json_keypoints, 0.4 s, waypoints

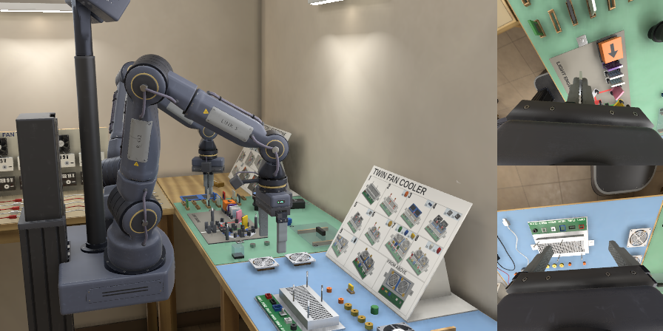R 361 -369 161, 0 0 -100, 0 100 0, 110. L 380 342 100, 0 1 -100, 91 -42 -1, 4. Base. Camera -68 -1518 605, 30 93 -21, 95 -31 0
{"right": {"points": [360.9, -369.0, 280.7, 360.6, -434.1, 160.8, 360.6, -304.1, 160.6]}, "left": {"points": [381.0, 341.0, 219.9, 391.3, 336.9, 99.8, 369.7, 346.9, 100.0]}, "base": [0.0, 0.0, 0.000]}

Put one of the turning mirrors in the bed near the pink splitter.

{"right": {"points": [360.8, -369.2, 280.7, 360.6, -434.3, 160.7, 360.5, -304.3, 160.7]}, "left": {"points": [391.9, 247.1, 206.0, 399.5, 239.6, 86.0, 385.2, 253.5, 85.9]}, "base": [0.1, 0.1, 0.000]}
